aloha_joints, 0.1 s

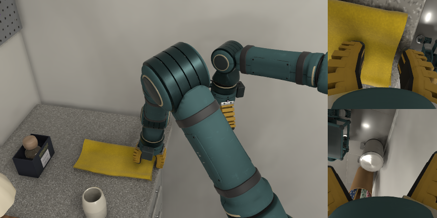R joints -43 66 18 55 -29 79 -51, 475 303 167, 0 0 -100, 92 40 0, 87. L joints 41 20 1 116 -41 29 -8, 393 502 22, 7 13 -99, -1 -99 -14, 45. Torso joints 116. Camera -295 315 782, 77 16 -62, 20 -98 0
[0.721, 0.348, 0.016, 2.022, -0.717, 0.499, -0.141, 0.51, -0.750, 1.152, 0.312, 0.959, -0.505, 1.376, -0.883, 1.00, 0.116]

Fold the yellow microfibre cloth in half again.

[0.718, 0.367, 0.007, 2.022, -0.734, 0.479, -0.125, 0.50, -0.750, 1.155, 0.312, 0.954, -0.504, 1.378, -0.885, 1.00, 0.116]
